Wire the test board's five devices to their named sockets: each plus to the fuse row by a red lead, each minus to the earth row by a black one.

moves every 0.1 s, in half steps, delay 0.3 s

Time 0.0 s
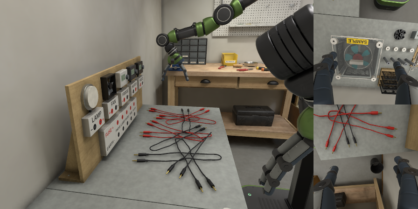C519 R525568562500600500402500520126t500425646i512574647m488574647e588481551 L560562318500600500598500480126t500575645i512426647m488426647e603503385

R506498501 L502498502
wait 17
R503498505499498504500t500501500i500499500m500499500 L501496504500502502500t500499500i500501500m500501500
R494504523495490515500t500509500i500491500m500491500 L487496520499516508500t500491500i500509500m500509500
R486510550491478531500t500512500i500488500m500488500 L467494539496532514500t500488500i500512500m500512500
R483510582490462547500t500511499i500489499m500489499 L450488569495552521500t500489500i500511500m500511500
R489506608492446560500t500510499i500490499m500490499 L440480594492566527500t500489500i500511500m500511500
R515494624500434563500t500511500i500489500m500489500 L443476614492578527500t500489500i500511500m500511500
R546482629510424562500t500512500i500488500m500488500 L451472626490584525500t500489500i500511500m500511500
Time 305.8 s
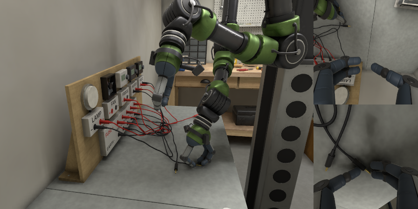C519 R531613407500600494588503547020t500481629i512518630m488518630e575518490 L497546373478597505481500402020t500519629i512482630m488482630e592516412

R455476499500542500500
R453478501500544500500
R453480501500544502500
R453480501500544502500
R453480501500544502500
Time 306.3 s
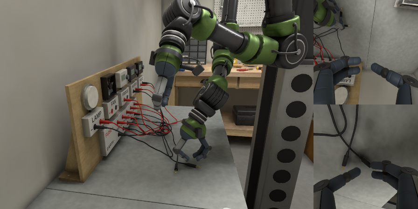C519 R524606406499600494597503526020t500481629i512518630m488518630e573517486 L497546373478597505481500402020t500519629i512482630m488482630e592516412

R453480501500542500500
R468486502500532500500
R482490501
hold
hold
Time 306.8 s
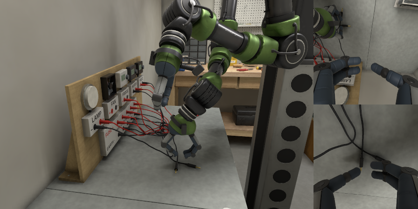C519 R515603406497600494600503495020t500481629i512518630m488518630e568514479 L497546373478597505481500402020t500519629i512482630m488482630e592516412

hold
hold
R502504502 L502502502
R502512500e500512500 L502512502e500512500
R502520502e500522500 L502520502e500522500
R502520502e500526502 L502522502e500526500
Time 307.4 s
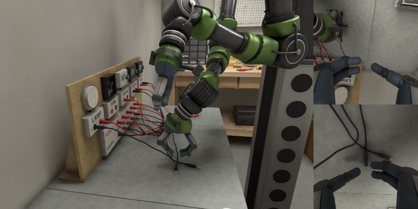C519 R513602406496600495599503490020t500481629i512518630m488518630e568514479 L497546373478597505481500402020t500519629i512482630m488482630e592516412

hold
hold
hold
hold
R500512490500510500500
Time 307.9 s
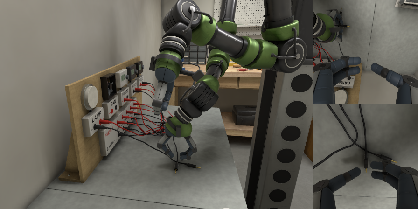C519 R513605406496600495599503490020t500481629i512518630m488518630e568517479 L497550373478597505481500402020t500519629i512482630m488482630e592520412

R498524478500518500500
R497536472500522500500
R497542476500520500500
R499540486
R501532496
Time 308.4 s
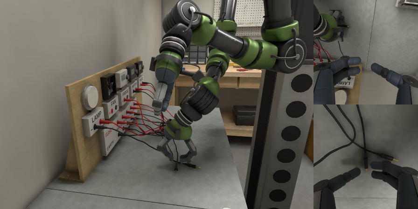C519 R513609403496600495599503483020t500481629i512518630m488518630e565514472 L497550373478597504481500402020t500519629i512482630m488482630e592520412

R502520502
R503510506
R504504511
R506502521
R506502531 L502498502
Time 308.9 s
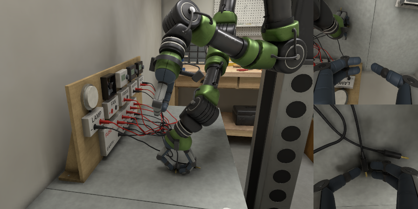C519 R512615401496600495597503478020t500481629i512518630m488518630e561507462 L497550373478597505481500402020t500519629i512482630m488482630e592519412

R507502535
R506504529i500501501
R504508520t500499501
R504508511
hold
